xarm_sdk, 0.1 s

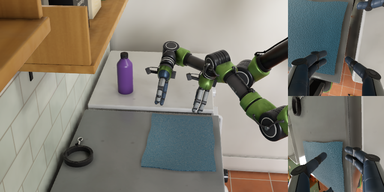R 661 -305 62, 16 58 -80, 0 -81 -59, 45, tips 0 -32 146, 12 30 147, -12 31 147. L 505 -286 53, 29 15 -95, 7 -99 -14, 45, tips 0 32 146, 12 -31 146, -12 -31 147. Camera 545 1277 970, 10 -87 -49, -99 -11 -1
right.set_servo_cartesian([660.7, -304.8, 62.3, -143.7, -7.4, -5.6])
right.set_gripper_position(305)
right.move_thumb(0.0, -31.7, 145.5)
right.move_index(11.5, 30.3, 146.7)
right.move_middle(-11.5, 31.0, 146.9)
left.set_servo_cartesian([504.6, -286.4, 52.6, -171.6, -17.1, 1.5])
left.set_gripper_position(306)
left.move_thumb(0.0, 31.7, 145.8)
left.move_index(11.5, -30.5, 146.4)
left.move_middle(-11.5, -31.1, 146.9)

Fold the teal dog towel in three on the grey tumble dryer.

right.set_servo_cartesian([660.8, -304.6, 61.9, -143.9, -7.5, -5.7])
right.set_gripper_position(306)
right.move_thumb(0.0, -31.9, 145.5)
right.move_index(11.5, 30.5, 146.7)
right.move_middle(-11.5, 31.0, 146.8)
left.set_servo_cartesian([511.2, -284.3, 47.8, -162.6, -14.3, 2.1])
left.set_gripper_position(305)
left.move_thumb(0.0, 31.9, 145.8)
left.move_index(11.5, -31.1, 146.4)
left.move_middle(-11.5, -30.8, 146.9)
